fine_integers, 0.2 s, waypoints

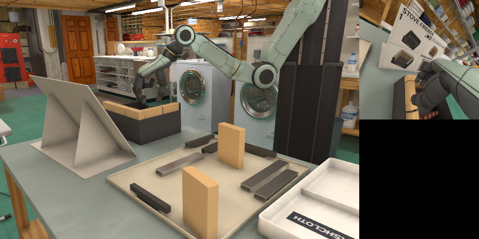R 464 -512 170, -8 -9 -99, 61 -79 2, 36, tips 20 28 149, 31 83 150, 8 84 150, -14 48 80. Base. Camera 1277 37 370, -85 -45 -28, -46 89 -2
46377,-51213,16974,29128,9852,-1680,3594,1957,2846,14872,3088,8325,14966,819,8375,14986,-1355,4831,7983,0,0,0

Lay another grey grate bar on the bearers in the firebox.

45472,-40886,13894,31266,2085,-952,3663,1974,2789,14879,3091,8349,15021,823,8469,15013,-1357,4830,7994,63,3,4
